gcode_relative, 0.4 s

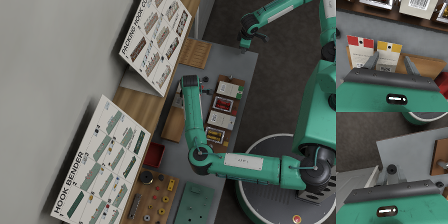R 440 -416 53, 0 0 -100, -1 100 0, 27. L 614 -46 38, 0 0 -100, -2 100 0, 74. Base. Camera 387 742 1755, 17 -38 -91, -95 -31 -4

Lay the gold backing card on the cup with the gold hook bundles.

T1 G91 G1 X0.0 Y0.0 Z0.0 A0.0 B0.0 C0.0 S10.4
T2 G91 G1 X-0.6 Y-0.2 Z-3.7
